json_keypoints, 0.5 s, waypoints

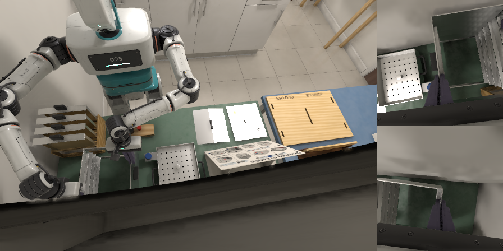R 631 -258 218, 8 -1 -100, -14 -99 0, 3. L 530 -29 217, 25 -3 -97, -14 -99 0, 3. Base. Camera 741 124 1056, -36 16 -92, 23 97 8
{"right": {"points": [621.1, -256.2, 337.5, 632.5, -246.3, 217.9, 629.3, -268.9, 217.9]}, "left": {"points": [499.4, -24.8, 333.5, 528.2, -40.0, 217.4, 531.3, -17.4, 217.5]}, "base": [0.0, 0.0, 0.000]}

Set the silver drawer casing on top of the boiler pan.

{"right": {"points": [607.6, -219.5, 395.7, 619.2, -211.0, 276.1, 616.4, -230.8, 276.1]}, "left": {"points": [486.1, 10.4, 392.9, 515.6, -3.7, 277.0, 518.3, 16.5, 277.0]}, "base": [-0.1, 0.0, 0.000]}
